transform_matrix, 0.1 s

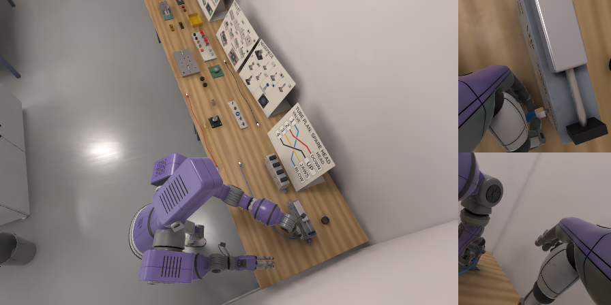R 429 -109 130, 74 14 -66, 67 -9 73, 96, tips 15 -12 123, 21 106 124, 4 106 125, -13 107 122. L 647 17 41, 65 -50 -57, 28 -54 79, 2, tips 18 -34 106, 19 -56 108, 6 -46 62, -10 -43 56. Base. Camera 253 -253 1514, 0 45 -89, 100 5 2
right matrix: -0.045 0.672 0.739 0.429 0.985 -0.094 0.145 -0.109 0.167 0.735 -0.657 0.130; gripper: 0.096; thumb: 0.015 -0.012 0.123; index: 0.021 0.106 0.124; middle: 0.004 0.106 0.125; ring: -0.013 0.107 0.122
left matrix: 0.703 0.281 0.653 0.647 0.678 -0.542 -0.497 0.017 0.214 0.792 -0.572 0.041; gripper: 0.002; thumb: 0.018 -0.034 0.106; index: 0.019 -0.056 0.108; middle: 0.006 -0.046 0.062; ring: -0.010 -0.043 0.056
base: 0.000 0.000 0.000

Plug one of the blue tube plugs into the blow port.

right matrix: -0.045 0.672 0.740 0.430 0.985 -0.093 0.145 -0.109 0.166 0.735 -0.657 0.131
left matrix: 0.702 0.279 0.655 0.654 0.678 -0.542 -0.496 0.021 0.217 0.793 -0.569 0.043; gripper: 0.000; thumb: 0.019 -0.042 0.102; index: 0.020 -0.048 0.103; ring: -0.010 -0.042 0.056
